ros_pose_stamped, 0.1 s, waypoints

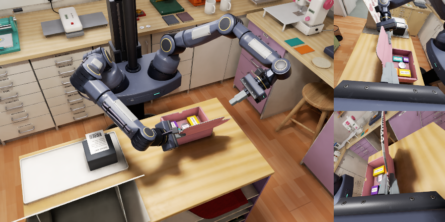R 570 15 137, -22 82 -52, 90 -3 -44, 2. L 580 230 251, -8 -82 -57, -100 3 8, 0. Base. Camera 1211 -355 1051, -62 29 -73, 40 92 2
right_pose: {position: {x: 0.5696, y: 0.0149, z: 0.1372}, orientation: {x: -0.694, y: -0.527, z: -0.184, w: 0.454}}
right_gripper: {position: 0.0023}
left_pose: {position: {x: 0.5798, y: 0.2302, z: 0.2513}, orientation: {x: 0.630, y: -0.624, z: 0.294, w: 0.358}}
left_gripper: {position: 0.0000}
base: {forward: 0.0000, left: 0.0000, turn_left: 0.000}

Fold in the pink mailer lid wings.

right_pose: {position: {x: 0.5516, y: 0.0134, z: 0.1455}, orientation: {x: -0.670, y: -0.578, z: -0.265, w: 0.384}}
right_gripper: {position: 0.0004}
left_pose: {position: {x: 0.5793, y: 0.2302, z: 0.2515}, orientation: {x: 0.630, y: -0.624, z: 0.294, w: 0.358}}
base: {forward: 0.0000, left: 0.0002, turn_left: 0.001}
